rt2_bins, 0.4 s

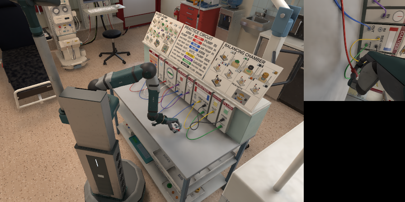R 131 -532 896, -42 -67 -61, 82 -57 5, 1, tips 18 35 105, 19 57 107, 7 45 62. Base. Camera -848 -529 1978, 75 15 -64, 20 -98 0

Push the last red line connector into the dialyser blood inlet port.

0 149 141 181 114 170 159 255 129 131 126 129 126 127 128 128 128 128 128 128
